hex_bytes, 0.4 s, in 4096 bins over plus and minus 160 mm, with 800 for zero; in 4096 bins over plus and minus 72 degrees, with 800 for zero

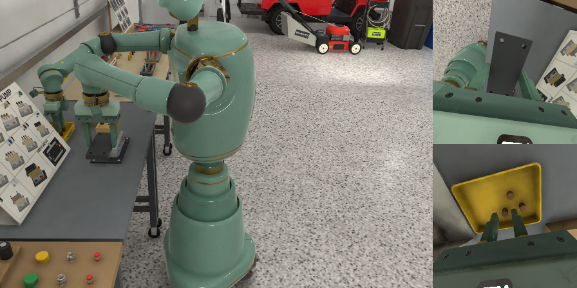R -595 674 1301, 0 100 0, -3 0 100, 27. L -304 515 909, 0 100 0, -100 0 -4, 58. Base. Camera 1567, 2 49 87, 100 -4 0

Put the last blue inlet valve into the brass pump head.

7FD800697800800800C237FB7FC7FC800800800B3D800800800
